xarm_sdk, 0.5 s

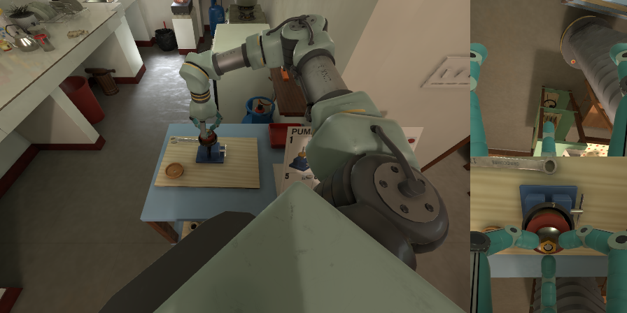R 529 -300 162, 0 0 -100, -95 -31 0, 26, tips 0 -21 132, 18 11 132, -18 10 133. L 421 231 428, 0 0 -100, 0 -100 0, 142, tips 0 82 147, 71 -41 147, -71 -41 147. Base. Head -41 53. Camera 83 -49 666, 45 -40 -80, -66 -75 0
right.set_servo_cartesian([529.0, -300.3, 162.4, 179.9, -0.1, -71.8])
right.set_gripper_position(156)
right.move_thumb(0.0, -20.9, 132.1)
right.move_index(18.5, 10.6, 132.4)
right.move_middle(-18.1, 10.4, 132.7)
left.set_servo_cartesian([420.6, 230.7, 428.3, -180.0, 0.1, 0.2])
left.set_gripper_position(850)
left.move_thumb(0.0, 82.0, 146.6)
left.move_index(71.1, -41.0, 146.5)
left.move_middle(-71.1, -41.0, 146.5)
base.move(0.0, 0.0, 0.0)
head.move(-41.3, 52.6)

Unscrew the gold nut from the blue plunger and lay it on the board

right.set_servo_cartesian([529.0, -300.1, 161.6, 179.8, -0.1, -145.7])
right.set_gripper_position(157)
right.move_thumb(0.0, -20.7, 132.1)
right.move_index(18.6, 10.6, 132.3)
right.move_middle(-18.3, 10.4, 132.6)
left.set_servo_cartesian([420.4, 230.8, 428.4, -180.0, 0.2, 0.1])
base.move(0.0, -0.3, 0.0)
